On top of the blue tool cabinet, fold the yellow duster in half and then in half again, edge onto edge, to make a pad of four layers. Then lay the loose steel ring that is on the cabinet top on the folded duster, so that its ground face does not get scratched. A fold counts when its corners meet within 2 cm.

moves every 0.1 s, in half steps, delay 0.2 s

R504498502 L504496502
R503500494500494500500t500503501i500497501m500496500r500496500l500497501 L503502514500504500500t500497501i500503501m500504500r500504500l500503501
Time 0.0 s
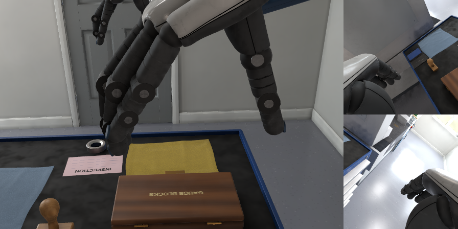C525 R468562516500600500400500498136t521485675i530648677m506649678r482650673l460647646e561554593 L507543339500600501600500503136t521515675i530352677m506351678r482350673l460353646e614553303

R505504481500486500500t500507501i500493501m500493500r500493500l500495503 L506510531500512500500t500493501i500507501m500507500r500507500l500505503
R505508465500478500500t500510501i500490501m500490500r500491500l500494503 L508520551500522500500t500490501i500510501m500510500r500510500l500506503
R507512452498470501500t500510500i500491500m500490500r500490500l500495503 L509528568500530500500t500490500i500509500m500510500r500510500l500506503
R510514444498466501500t500510500i500491500m500490500r500490500l501494503 L510534577500534500500t500491500i500509500m500510500r500510500l501506503
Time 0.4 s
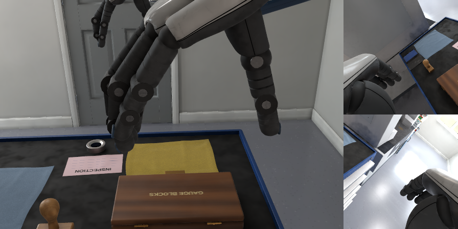C525 R468563511501600501401501488127t521492677i530640678m506642678r482642673l460642649e561554592 L508545345500600501600500494127t522508677i530360678m506359678r482358673l460358649e614555304

R510514444498464501500t500510500i500491500m500490500r500490500l500495502 L511534581500536500500t500490500i500509500m500510500r500510500l500503502
R509514442498464501500t500510500i500490500m500490500r500490500l500493503 L511532581500536500500t500490500i500510500m500510500r500510500l500505502
R509514442498464501500t500510500i500490500m500490500r500490500l500492503 L512532583503536501500t500489500i500510500m500511500r500510500l500507503
R510514441498464501500t500510500i500490500m500489500r500490500l500493502 L510532582503534501500t500489500i500510500m500511500r500510500l500508502
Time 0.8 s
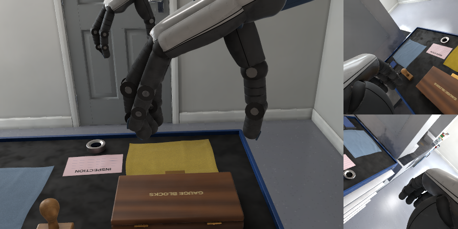C525 R470567498501600501407501462101t521505677i530627678m506628678r482628673l461633653e559556587 L509553361500600499595500468101t522495677i530373678m506372678r482372673l461367653e612561308

R510512441498464501500t500511500i500490500m500489500r500490500l500492501 L511534581502534499500t500489500i500510500m500510500r500510500l500509501e473536534
R510514441498464501500t500510500i500490500m500489500r500489500l500492500 L511534584502536499500t500490500i500510500m500510500r500511500l500508500
R509514442496464500500t500510500i500489500m500490500r500489500l500491500 L511534584502536499500t500490500i500511500m500510500r500511500l500507499
R510514444496464500500t500509500i500489500m500490500r500489500l500490500 L510532582503536501500t500491500i500511500m500511500r500511500l500507499
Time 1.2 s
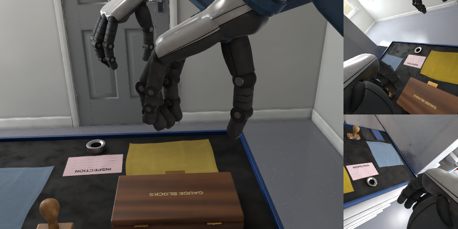C525 R471570485500600502421501438073t521519677i530614678m506613678r482615673l461621655e556557581 L511561379500600500583500444073t522481677i530386678m506386678r482385673l461380656e607567314

R509512442498464501500t500509500i500489500m500490500r500490500l500490500 L511532581503536501500t500491500i500511500m500511500r500510500l500508500
R509512442498464501500t500509500i500494500m500490500r500490500l500490500 L511534581502534499500t500491500i500506500m500510500r500510500l500509500
R510514441498464501500t500509500i500494500m500495500r500495500l500490500 L510534579500534500500t500491500i500506500m500505500r500505500l500510500
R510516444497464499500t500503500i500495500m500495500r500495500l500494500 L510534582503536501500t500497500i500505500m500504500r500504500l500510500
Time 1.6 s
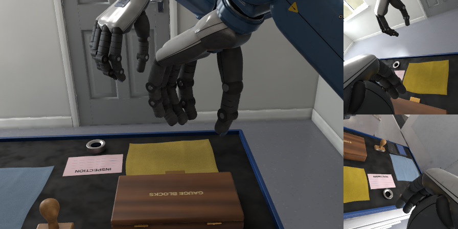C525 R472574472500600501442501419048t521531677i530600678m506600678r482600673l461608655e552558573 L513569396500600500565500424048t521469677i530400678m506401678r482400673l461391655e601572320

R509516447497464499500t500503500l500495500 L511534581503536501500t500497500l500504500
R509520447498464501500t500503499i500497499m500499499r500498500l500496500 L510536579500534500500t500497499i500503499r500502500l500503500e464530550
R510524444498464501500t501511498i500493498m500497499 L511538581500534500500t501489498i500506498m500503499
R508532438498464501500t500502500i501500500m500500501 L511544584502534499500t500501500i500501500m500501500
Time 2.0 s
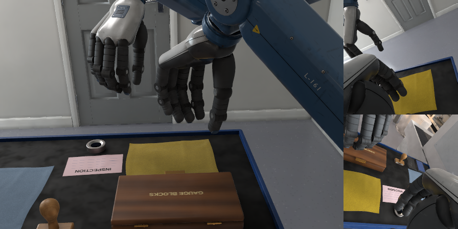C525 R474578459500600501467501406038t521536676i530595678m506595678r482596673l461600655e549558563 L515577413500600499542499409037t522463676i530405678m506404678r482404673l461400655e594577329

R509542431498464501500t500503500i500499500m500499500 L510548586503534501500t500497500i500501500m500501500
R512550431498468501500t499496501i500503501m500501500 L510550582503530501500t499504501i500497501m500499500
R510550441498470501500 L512546574501528502500m500499500
R508538457498476501500 L509536557501522502500
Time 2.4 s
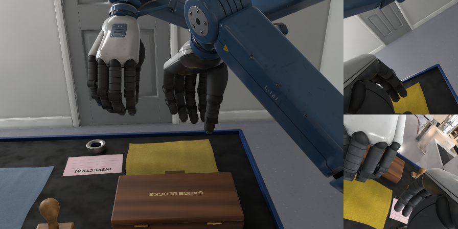C525 R475588444500600500493500400032t522541676i530593678m506594678r482596673l461598655e546559549 L516588431500600500518500402032t522460676i530407678m506406678r482404673l461401655e588583340

R508522473498486501500i500501500 L506522538501514502500
R506510487498494501500 L505508520502506499500
L504500507
hold
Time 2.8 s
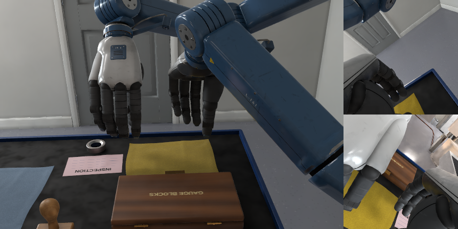C525 R476594437501600500506500400036t521538677i530595678m506595678r482596673l461598655e545560541 L517594440500600500506500400036t521462677i530405678m506405678r482404673l461401655e585585346

hold
hold
hold
hold
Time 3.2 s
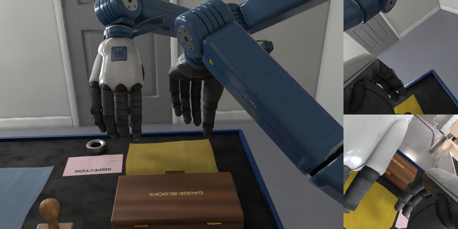C525 R476594437500600500506500400036t521538677i530595678m506595678r482596673l461598655e546560541 L518594440500600500506500400036t521462677i530405678m506405678r482404673l461401655e586586346

R503494505 L502496503
hold
hold
hold
R501520513500498500500 L499518514503500501500
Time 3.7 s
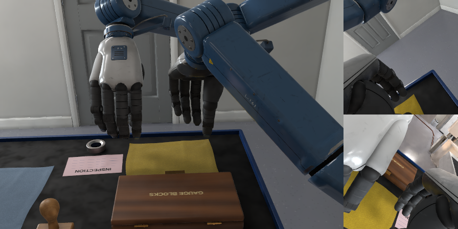C525 R476594438500600500506500400036t521538677i530595678m506595678r482596673l461598655e546560542 L518594440500600500507500400036t521462677i530405678m506405678r482404673l461401655e585585346

R497540523e506510506 L498540524505498502500
R496546525e507512508 L498544524505498502500
R498534517 L498534517505500502500
R502528508 L499528510
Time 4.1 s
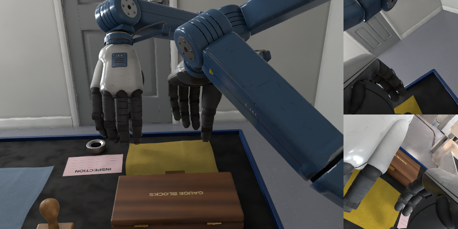C525 R475601441500600500507500400036t521538677i530595678m506595678r482596673l461598655e547562544 L517601443500600503507503400036t521462677i530405678m506405678r482404673l461401655e588589348

R502522503 L501526506
R502520503 L504522502e508514509
R504518502 L504520502
R504512502
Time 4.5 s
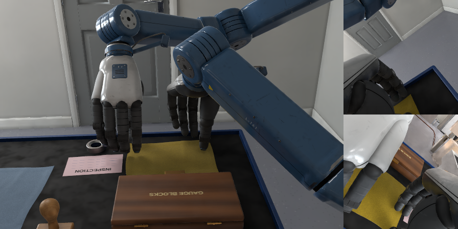C525 R475607442500600500507500400036t521538677i530595678m506595678r482596673l461598655e548565544 L516606445500600505507505400035t521462676i530405678m506405678r482404673l461401655e590592349

hold
L501514502
hold
hold
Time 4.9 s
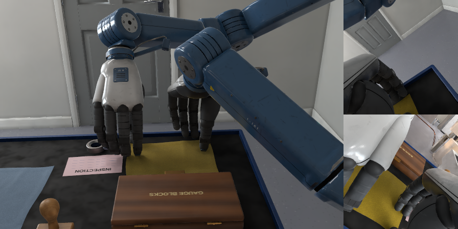C525 R476608442500600500507500400036t521538676i530595678m506595678r482596673l461598655e548565544 L516606445499600503507503400036t521462676i530405678m506405678r482404673l461401655e590592349

R501506502 L503510501t501501501
Rt501500500 L503508501
hold
L501508502
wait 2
R500506504t500501500i500499500m500499500r500498500l500498500 L503508505497500499500t500499500i500502500m500501500r500502500l500502500
R501506506t500502500m500500501r500496500l500496500 L502510508493500499500t500498500m500501500r500505500l500505500
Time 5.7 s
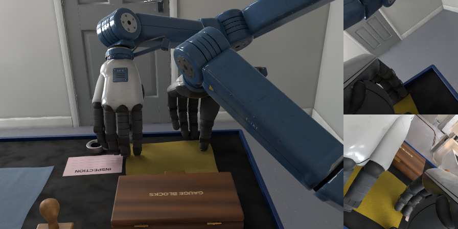C525 R475608442500600500507500400036t522538676i530595678m506595678r482596673l461598655e548565544 L516606445499600503507503400036t521462677i530405678m506405678r482404673l461401655e590592349

R501506511t500509498i500496499m500498499r500495500l500495500 L500508509t501490498i500505499m500502500r500506500l500506500
R501506511t501517496i499492498m500496499r500496500 L502508508t502481496i500508498m500504499
R500506509t501521494i499489497m500495498 L501508506t502478494i500510497m500506498r500503500l500503500
R502504508m500496499r500498500l501498500 L503506505i500509498r500502500l500503500
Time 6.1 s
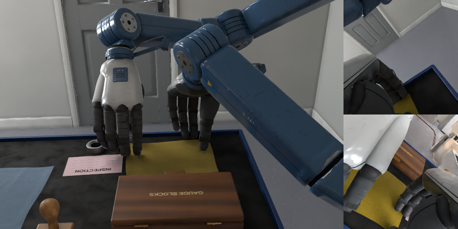C525 R475608443500600500507500400028t522543675i530592677m506594677r482591673l460594655e549566545 L516607446500600500507500400026t522456676i530409677m506407678r482410673l461406655e588591351

R502502508t501507498i500495499m500497500r500498500l501497500 L503504505i499507499m500504500r500503500l500503500
R502502508t500503500i500497500m500497500r500498500 L503502505t500497499m500503500r500503500l500503500
R501500511t500502500i500497500r500498500l500498500 L502502508t500497499i500504499m500503500r500503500
R502500512t500503500i500497500m500498501r500497500l500497500 L500502509t500495499m500503500r500503500l500503500
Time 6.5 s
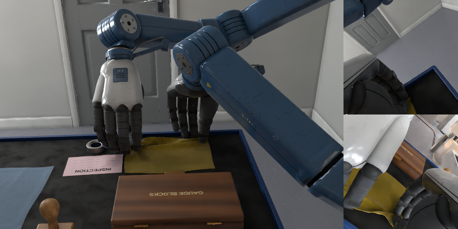C525 R475608444500600499507499400002t523561671i529582675m506587675r482588673l461591655e549566545 L516607447500600501507501400002t523439671i529419675m506413676r482413673l461410655e588591351

R501502511t500504499i500496499m500497500r500497500 L500502509i500504499
Rt500505499i500496499m500497500r500497500l500497500 Lt500494499m500502500r500502500l500502500
R502502503i500495499m500498500r500497500 Lt501494498i500505499l500502500
Rt500505499m500498500l500498500 Lt501493498m500502500r500502500
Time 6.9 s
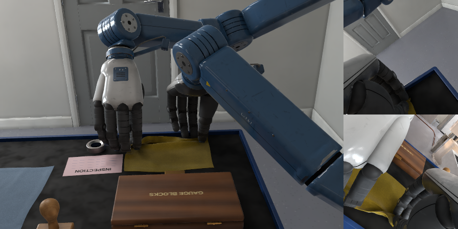C525 R475608445500600499507499400000t523562671i529581675m506584676r482585673l461588655e549566546 L516607448500600501507501400000t523439672i530420675m506417676r482416673l461414655e587591352

Rt500506498i500494499m500498500r500498500l500498500 Li500506499l500502500
Rm500498500r500498500l500498500 Lt501492498r500502500
Rt501507498i500493498m500498500r500498500l500498500 Li499506498m500502499
Rm500498500l500498500 Lt501490497i499507498m500502500r500502500l500502500
Rt501508498r500498500 Lm500502500
Ri499492498m500498500l500498500
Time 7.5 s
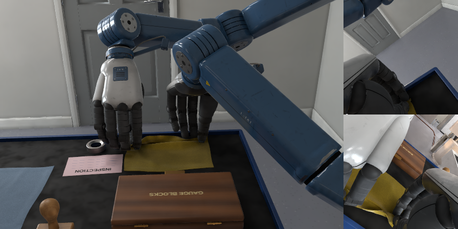C525 R475608445500600499507499400000t523563672i530580676m506580676r482581673l461584655e549566546 L516607448500600501507501400000t522439673i530421676m506420675r482419673l461416655e587591352

Rt501508497 Lt501489496i500508498m500502500r500501500l500501500
Rt501509497i499491498m500498500r500498500l500498500
R502502503 L503502501i500509498r500502500l500501500
R502486503t501510496i500491497m500498500r500498500l500498500 L503488501t502488496i499509497m500501500l500502500
R502470503t501510496i500490497 L503470501r500502500
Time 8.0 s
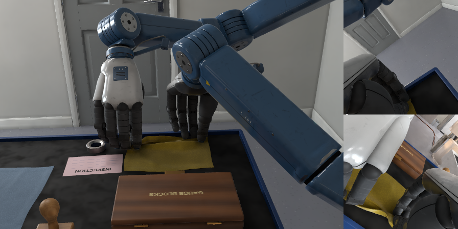C525 R475608445500600499507499400000t522563673i529579677m506577676r482578673l461580655e549566546 L516607448500600501507501400000t521438673i530421677m506422676r482422673l460419655e587591352

R504460502r500499500 L501460502i499510496m500502499
R505464502r500499500l500499500 L503462501t503489496r500501500l501501500
R504478502t502509497i499490496m500498499r500499500 L504478502
Lm500501500
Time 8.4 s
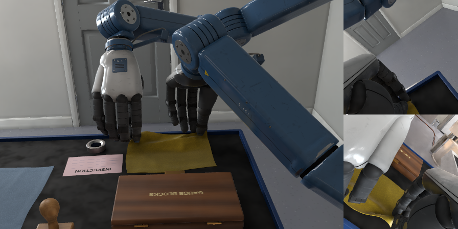C525 R475602445500600500507500400000t521565672i530578677m506577676r482576673l461579655e548564547 L516600448500600500507500400000t521436673i530421677m506423675r482424673l461421655e585589352

hold
R503498501r500499500l500499500 Lr500501500
Li499511496
hold
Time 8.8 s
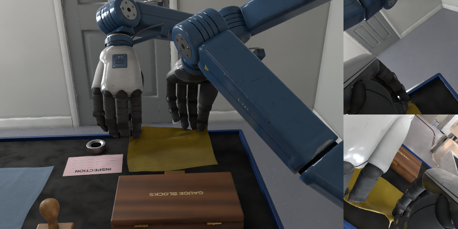C525 R475601445500600500507500400000t521566672i530579677m506576676r482575673l461578655e548563547 L516600448500600500507500400000t521436673i530420677m506423676r482424673l461421655e584589352

hold
R503498501
L503498501
Lm500501500
hold
Ll500501500
R504484500 L503486501
R505464497 L502466496
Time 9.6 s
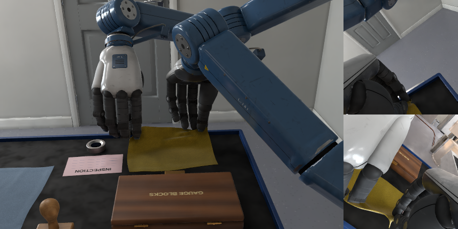C525 R475601445500600500507500400000t521566672i530579677m506576676r482575673l461577655e548563547 L516600448500600500507500400000t521436673i530420677m506424676r482425673l461421655e584589352

R503444494 L502444492
R504432491 L501432490
R504426491 L502428492
R502430492e480458486 L502432492
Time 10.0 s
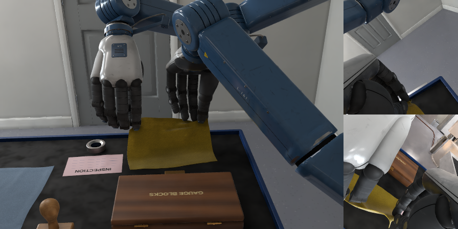C525 R476591444500600500507500400000t521566672i530579677m506576676r482575673l461577655e546559546 L516589447500600501507501400000t521436673i530420677m506424676r482425673l461422655e581585351

R503444494 L502444495
R502462496 L502462496
R503478498500498500500 L503478501
hold
